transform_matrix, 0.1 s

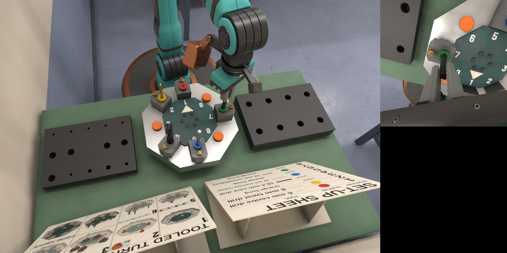R 494 167 191, 0 0 -100, 65 -76 0, 11. Camera 905 34 777, -47 4 -88, 3 100 3
matrix: 0.763 0.647 0.003 0.494 0.647 -0.763 0.002 0.167 0.004 0.000 -1.000 0.191; gripper: 0.011

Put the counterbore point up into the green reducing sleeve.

matrix: 0.763 0.647 0.004 0.494 0.647 -0.763 0.002 0.167 0.004 0.001 -1.000 0.176; gripper: 0.000
